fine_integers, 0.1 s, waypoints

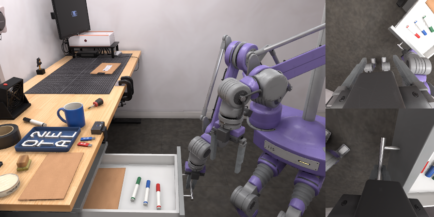R 364 -252 19, -5 -20 -98, 70 -70 11, 12. L 439 -58 304, 0 0 -100, 0 -100 0, 80. Camera 1007 260 801, -61 -65 -44, -73 69 -1
36400,-25156,1893,27508,11248,-1814,1167,43949,-5781,30419,31414,10,-48,8000

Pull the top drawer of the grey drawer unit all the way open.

30226,-18901,1643,28282,11719,-2514,556,43979,-5800,30461,31415,7,2,8000
